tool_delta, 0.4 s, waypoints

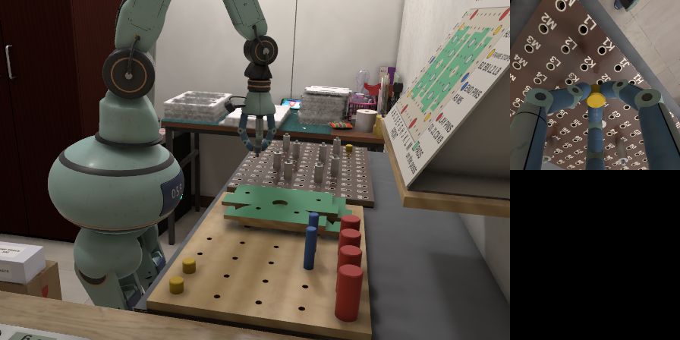R 17 338 1185, 0 100 -2, -9 2 100, 15, tips 0 -14 145, 13 7 146, -15 9 145. Base. Camera 1311, 1 32 95, 100 -3 0

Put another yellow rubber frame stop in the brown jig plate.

R451646499498500501507t500527483i466482472m533480472
